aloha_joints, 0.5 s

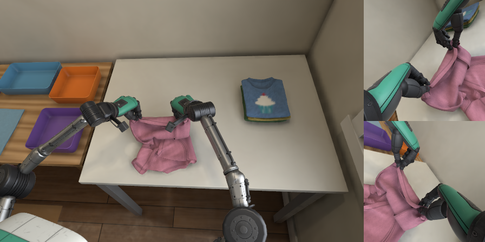R joints -42 128 69 78 117 -49 -17, 709 -238 899, 12 10 -99, 80 58 15, 1, tips 16 38 125, 23 53 126, 4 55 125, -13 48 121, -28 49 109. L joints 112 12 -71 71 62 -67 28, 706 -72 904, 14 -7 -99, -85 50 -16, 0, tips 15 -40 125, 22 -51 126, 3 -48 125, -13 -47 122, -28 -49 110. Torso joints 80. Base. Camera 213 -348 1642, 54 11 -84, 7 -99 -9
[1.954, 0.214, -1.238, 1.239, 1.088, -1.173, 0.495, 0.00, 0.015, -0.040, 0.125, 0.022, -0.051, 0.126, 0.003, -0.048, 0.125, -0.013, -0.047, 0.122, -0.028, -0.049, 0.110, -0.739, 2.231, 1.211, 1.367, 2.048, -0.856, -0.289, 0.01, 0.016, 0.038, 0.125, 0.023, 0.053, 0.126, 0.004, 0.055, 0.125, -0.013, 0.048, 0.121, -0.028, 0.049, 0.109, 0.080, 0.000, 0.000, 0.000]

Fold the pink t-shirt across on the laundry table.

[1.953, 0.178, -1.229, 1.143, 1.088, -1.131, 0.437, 0.00, 0.018, -0.073, 0.109, 0.019, -0.033, 0.117, 0.005, -0.041, 0.121, -0.013, -0.048, 0.122, -0.028, -0.050, 0.110, -0.776, 2.284, 1.228, 1.271, 2.082, -0.846, -0.342, 0.00, 0.019, 0.071, 0.109, 0.019, 0.034, 0.118, 0.005, 0.047, 0.121, -0.013, 0.047, 0.121, -0.028, 0.050, 0.109, 0.080, 0.000, 0.000, 0.000]
